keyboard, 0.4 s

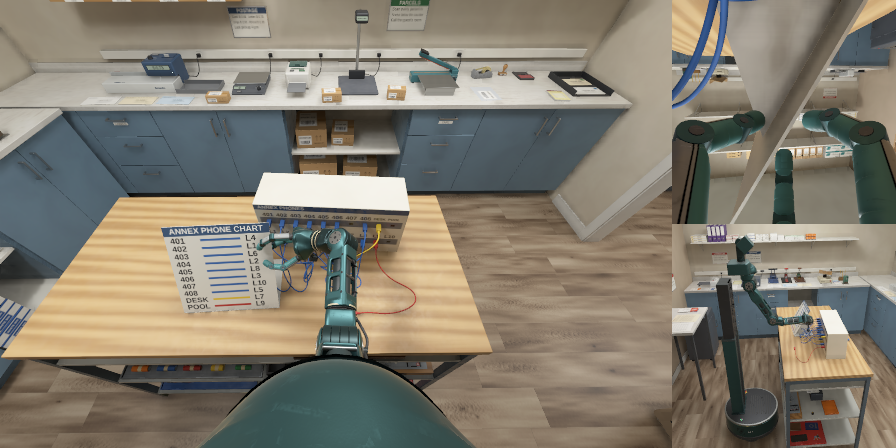R -206 647 434, -96 22 -14, 1 -49 -87, 41, tips 0 -29 152, 25 14 152, -25 14 152. Base. Head 0 50. Camera 828, 0 77 64, 100 0 0

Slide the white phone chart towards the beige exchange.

> d50 r21 w3 k2 e2 l1
